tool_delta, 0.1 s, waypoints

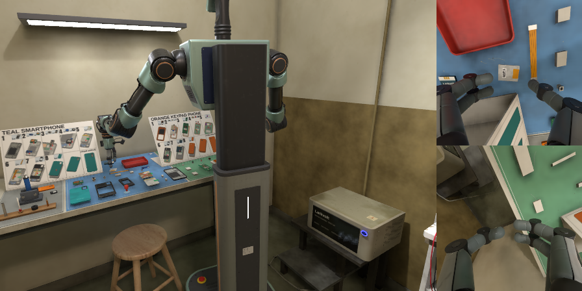R 181 395 1609, 0 100 0, -99 0 -14, 13, tips 0 -15 130, 12 14 130, -12 15 131. L -599 470 1357, 0 100 0, 24 0 -97, 54, tips 0 40 139, 12 -32 132, -12 -32 132. Base. Camera 511, -1 27 96, 100 3 0

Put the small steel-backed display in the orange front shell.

R500500500500500499501t500500500i500500500m500500500 L500500502500500501490t500490496i500503499m500503499 B500500500
